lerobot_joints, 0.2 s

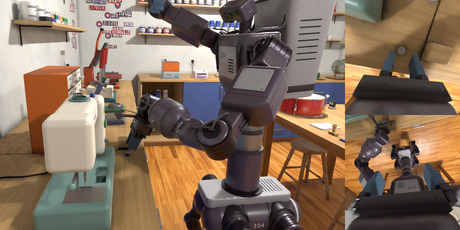R joints 116 47 -58 98 -59 110 -94, 459 -23 564, 0 0 -100, 0 -100 0, 94. L joints 42 35 -50 109 28 -90 67, 565 114 46, 41 3 -91, 8 -100 1, 36. Torso joints 258. Camera 594 1146 445, -17 -95 -26, -98 17 3
{"right_j1.pos": 116.0, "right_j2.pos": 46.7, "right_j3.pos": -57.6, "right_j4.pos": 98.3, "right_j5.pos": -58.9, "right_j6.pos": 109.6, "right_j7.pos": -93.5, "right_grip.pos": 100, "left_j1.pos": 41.6, "left_j2.pos": 35.3, "left_j3.pos": -49.7, "left_j4.pos": 108.6, "left_j5.pos": 28.4, "left_j6.pos": -90.4, "left_j7.pos": 67.3, "left_grip.pos": 38, "t1.pos": 257.9}

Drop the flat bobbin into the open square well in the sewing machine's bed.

{"right_j1.pos": 116.0, "right_j2.pos": 46.7, "right_j3.pos": -57.6, "right_j4.pos": 98.3, "right_j5.pos": -58.9, "right_j6.pos": 109.6, "right_j7.pos": -93.5, "right_grip.pos": 100, "left_j1.pos": 41.5, "left_j2.pos": 35.3, "left_j3.pos": -50.1, "left_j4.pos": 108.2, "left_j5.pos": 26.8, "left_j6.pos": -89.2, "left_j7.pos": 67.3, "left_grip.pos": 38, "t1.pos": 257.9}
